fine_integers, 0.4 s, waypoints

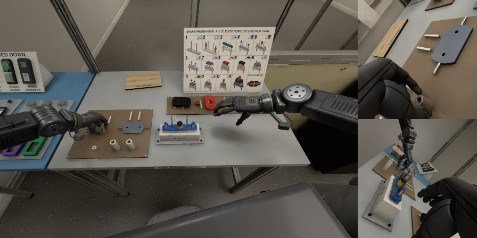R 389 -260 115, 16 39 -91, 36 83 42, 81, tips 13 -10 103, 18 89 104, 3 90 105, -11 90 102, -24 88 86. L 506 220 31, 0 0 -100, -80 61 0, 12, tips 13 -22 105, 13 -57 105, 5 -36 62, -8 -34 55, -18 -33 49. Base. Head -13 53. Camera 125 -17 534, 58 -13 -80, -23 -97 0
38915,-26027,11483,6023,29260,6495,8060,1256,-1041,10327,1770,8905,10425,333,8965,10527,-1052,8994,10217,-2364,8787,8574,50594,21960,3113,13957,-28144,28,1204,1292,-2211,10451,1296,-5722,10514,536,-3626,6221,-812,-3420,5519,-1825,-3319,4939,0,0,0,-2284,9311

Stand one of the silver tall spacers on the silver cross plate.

38923,-26052,11443,6023,29262,6494,8060,1252,-1034,10329,1776,8898,10428,330,8961,10528,-1056,8989,10218,-2367,8783,8577,50629,21991,3159,14086,-28093,38,249,1297,-2917,10452,1301,-5066,10518,531,-3636,6242,-814,-3419,5523,-1792,-3325,4849,25,-19,14,-2273,9299
